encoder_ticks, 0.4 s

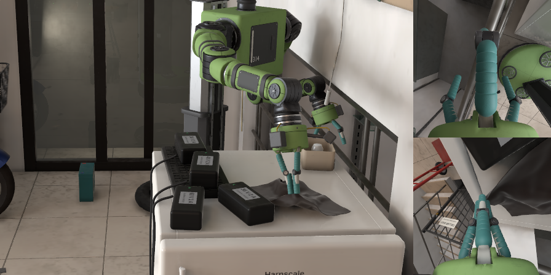R joints 85 52 -84 39 -101 67 -73, 618 -572 934, 33 -21 -92, -81 43 -39, 5. L joints -31 11 -5 144 1 -84 12, 316 213 777, 48 0 -88, 0 -100 0, 102. Torso joints 712. Camera 1345 -1821 1513, -59 75 -31, 78 63 3
3013,2636,1087,2487,895,2810,1217,5,1700,2171,1994,3683,2064,1093,2180,102,712

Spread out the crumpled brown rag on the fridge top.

3003,2643,1096,2487,852,2732,1484,7,1700,2171,1994,3683,2064,1093,2180,102,712
